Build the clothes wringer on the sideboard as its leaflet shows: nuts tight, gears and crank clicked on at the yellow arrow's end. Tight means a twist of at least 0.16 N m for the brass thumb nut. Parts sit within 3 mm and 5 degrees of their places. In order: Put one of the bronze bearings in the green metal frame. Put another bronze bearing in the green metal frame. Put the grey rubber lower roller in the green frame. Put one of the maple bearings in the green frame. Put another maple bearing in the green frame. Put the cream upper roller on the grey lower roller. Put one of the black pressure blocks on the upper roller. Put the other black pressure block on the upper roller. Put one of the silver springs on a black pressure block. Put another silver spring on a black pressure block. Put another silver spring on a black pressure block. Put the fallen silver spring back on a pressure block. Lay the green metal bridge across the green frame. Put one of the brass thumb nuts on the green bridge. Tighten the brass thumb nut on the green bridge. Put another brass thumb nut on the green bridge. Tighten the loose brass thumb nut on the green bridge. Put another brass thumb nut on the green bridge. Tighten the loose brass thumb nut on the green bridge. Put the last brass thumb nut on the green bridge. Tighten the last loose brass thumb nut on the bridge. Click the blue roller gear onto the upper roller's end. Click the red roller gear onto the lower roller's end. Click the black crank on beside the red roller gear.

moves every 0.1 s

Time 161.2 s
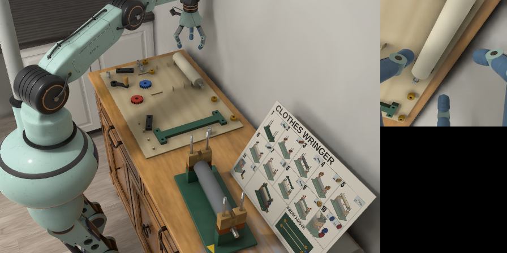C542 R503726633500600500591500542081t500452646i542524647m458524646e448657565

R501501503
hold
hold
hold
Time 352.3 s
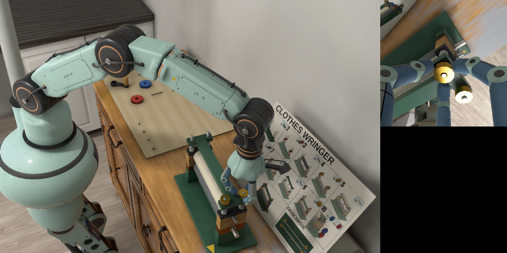C542 R535712420500600500437500422030t500476646i520511646m480511645e461631462

R500501500500441500500m498501501
R500500500500441501500i502501501m498501501
R500500500500442501500
R500500500500442500500
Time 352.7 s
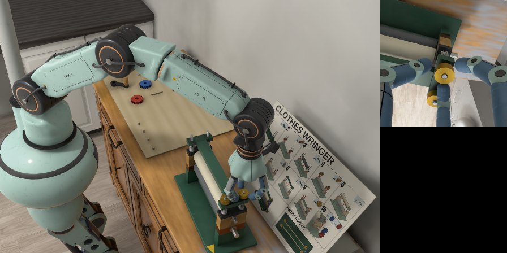C542 R535712420500600499520499402034t500475646i522512647m479512646e461631462

R500500500501441500500
R499500500501441500500
R500500500500442500500
R500499500500442500500
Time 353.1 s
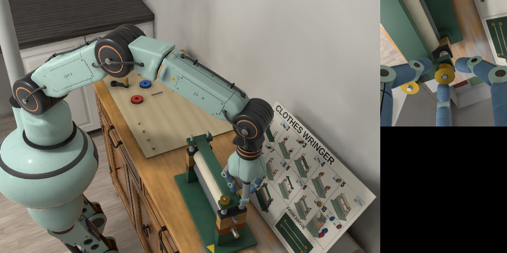C542 R535712420500600500588500453034t500475646i522512647m479512646e460631461

R500500500500441501500
R500500500500441501500
R500500500500442500500
R500500500500442500500
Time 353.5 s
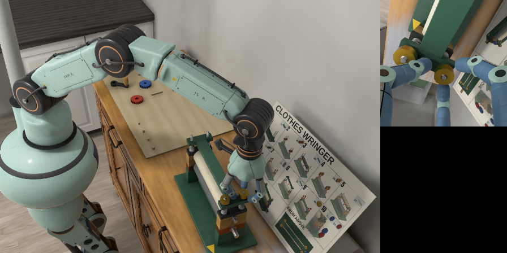C542 R535712420500600500592500539034t500475646i522512647m479512646e461631461

R500500500500441500500
R500500500500441500500
R500500500500441500500
R500500500500442501500
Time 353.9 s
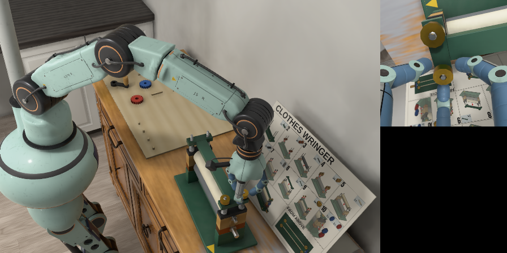C542 R535712420500600500527500596034t500475646i522512647m479512646e461631461

R500500500500442501500
R500500500500442500500
R500500500500441500500
R500500500500446500500t500505500i495497500m505497500
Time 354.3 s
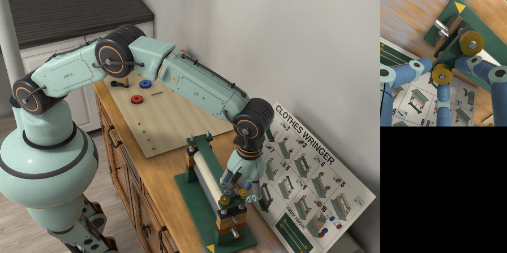C542 R535712420500600499443500582034t500475646i522512647m479512646e461631461

R500500500500468500500t500512500i489494500m510494500
R500500500500492500500
R500500500500502500500t500504498i493496497m506496497
R500500501500504500500t500511493i486492490m515492490
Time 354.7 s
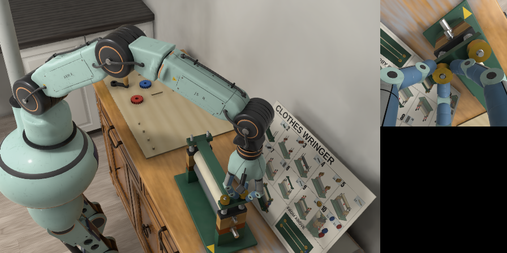C542 R535712420500600499432500573021t500481647i515509647m484509647e461631461

Rt500518489i477487483m523486483
R500499500500502500500t500520489i477487484m523486484
Rt500519490
hold
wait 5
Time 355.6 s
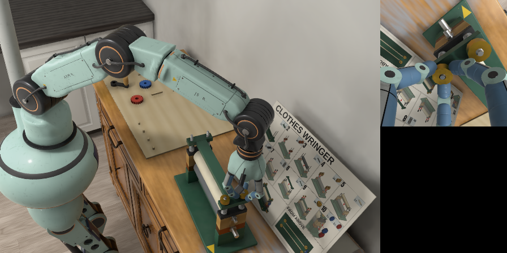C542 R535712420500600500433500575019t500482646i515507646m486509646e461631461

R500498501500524500500
R500498501500548500500i477489485m521485485
R500498500500557500500
R500498500500557500500
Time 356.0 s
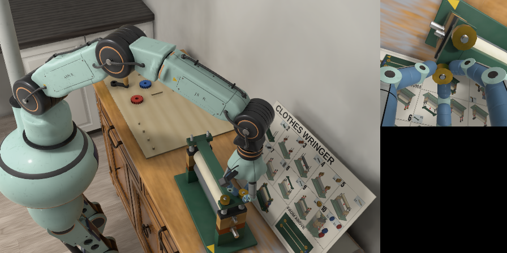C542 R535712420499600500483500599019t500482646i515508646m486509646e461631461

R500498500500558499500
R499498500499557500500
R499498500500558500500
R499498500500558500500m521484484
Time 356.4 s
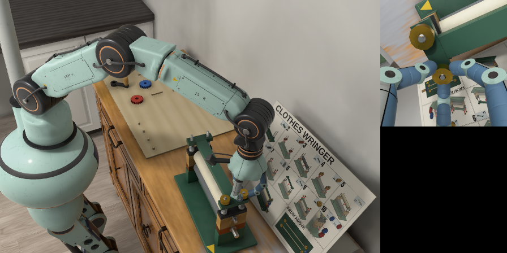C542 R535712421500600500565500576019t500482646i515508646m485509646e461631462

R499498500500557500500
R499498500500558500500
R498498500500558500500
R498498500500557500500
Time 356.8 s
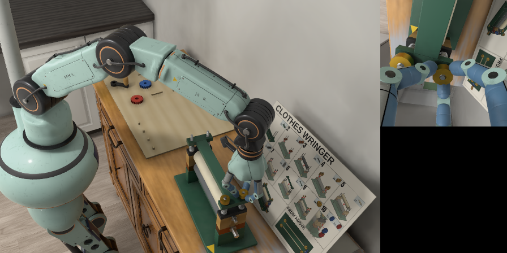C542 R535712421500600500600500500019t500483645i514508646m485509646e461631461

R498498500500558500500
R498498500500557500500
R498498500500557500500
R498498500500557500500
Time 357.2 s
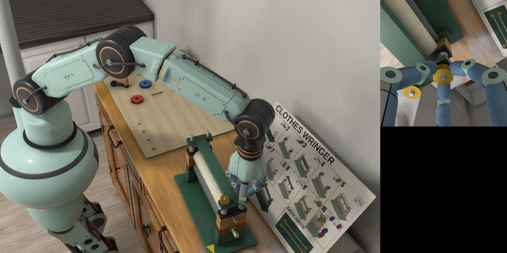C542 R536712420500600500565500424019t500483645i514509646m485509646e461631461

R498498500500559500500
R497498500500559500500
R497498500500557500500
R498498500500557500500
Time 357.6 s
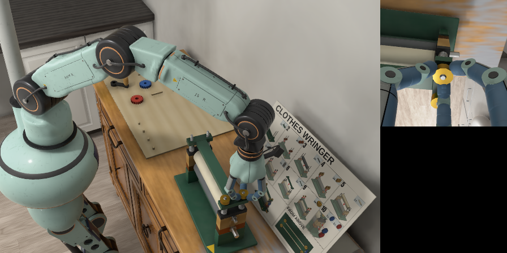C542 R536712420500600500483500402019t500482646i515508646m485509645e461631461

R498498501500558500500
R498498501499558500500
R498498501500558500500
R499498501500558500500m520483485
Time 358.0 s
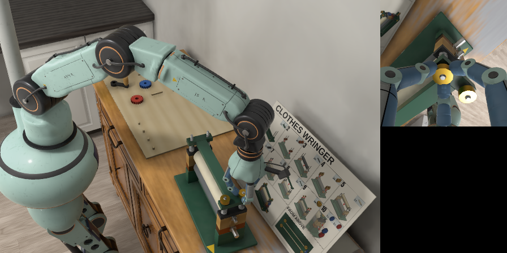C542 R535712420500600500413500450019t500482646i515508646m485509645e461631461

R499498501500557500500
R499498501500554500500t500514493i482491489m516487489
R499498501500535500500t500505498i494497497m506496497
R500498501500512500500t500499500i501501500m500501500
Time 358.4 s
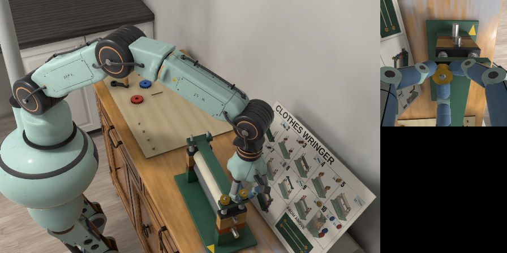C542 R535712420500600500402500520020t500481646i515508646m485509646e461631461

R500498501500480500500t500497500i503502500m498502500
R499499501500454500500t500496500i504502500m496502500
R499499501500444501500
R500500500500441501500
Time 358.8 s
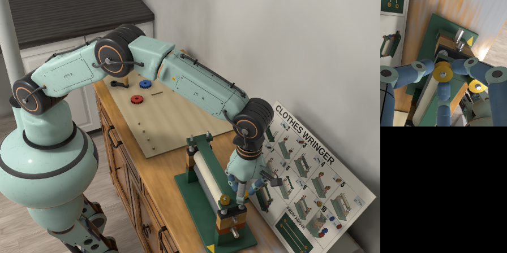C542 R535712420500600500406500467028t500477646i519510646m482511646e461631462

R500501500500441500500t500499500i502502500m498501500
R500501500500442500500t500498500i502502500m498501500
R500500500500441500500
R500500500501441500500i502501501m498501501
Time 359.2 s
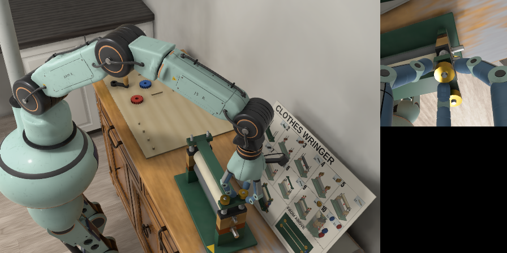C542 R535712420500600499466499406033t500476646i521512646m479512646e461631462

R500500500501442500500
R501501500500442500500
R500500500500442500500
R500500500500441501500
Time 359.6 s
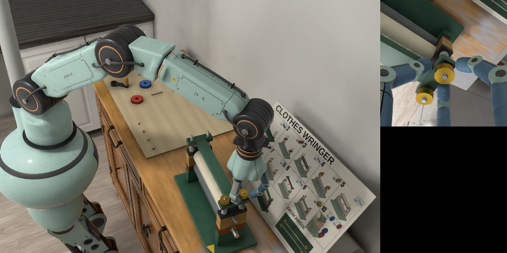C542 R535712420500600500551500414035t500475646i522513647m478513647e461631461

R500500500500441501500
R500500500500441500500
R500500500500441500500
R500500500500441500500
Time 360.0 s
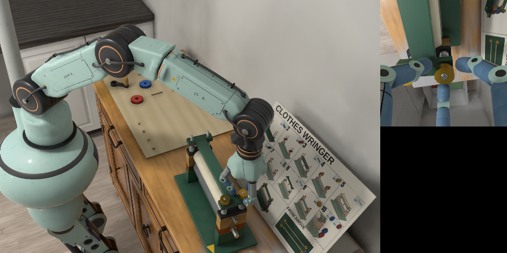C542 R535712420500600499599500485035t500475646i522513647m478513647e461631462

R500500500500442500500
R500500500500441501500
R500500500500442501500
R500500500500441500500
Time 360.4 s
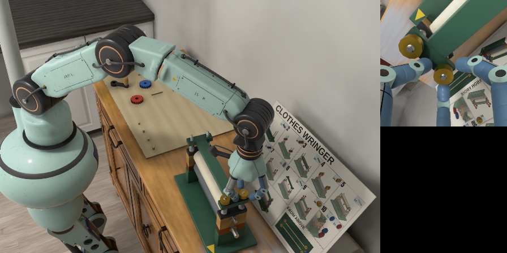C542 R535712420500600499574501567035t500475646i522513647m478513647e461631461

R500499500500441500500
R500499500500442500500
R500500500500442500500
R500500500500442501500
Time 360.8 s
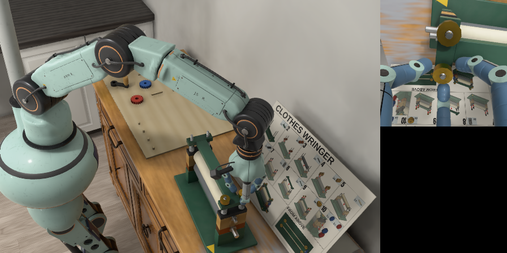C542 R535712420500600500495500600035t500475646i522513647m478513647e461631461

R500500500500441501500
R500500500500445500500t500505501i494497500m505497500
R500500500500468500500t500511501i489494500m511494500
R500500500500492500500t500511501
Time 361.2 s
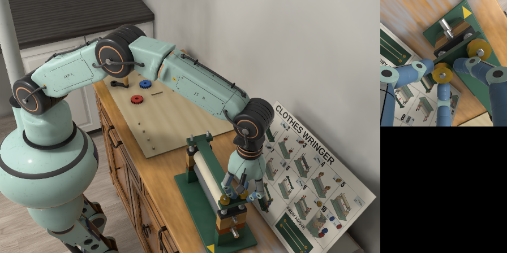C542 R535712420500600499430500572026t500479647i518510647m482511647e461631462

R500500500500503500500t500505497i493496496m507496496
R500501500500504500500t500512492i486492490m515491490
R500501500500503500500t500518488i479488484m522487484
Ri478488485m522486485
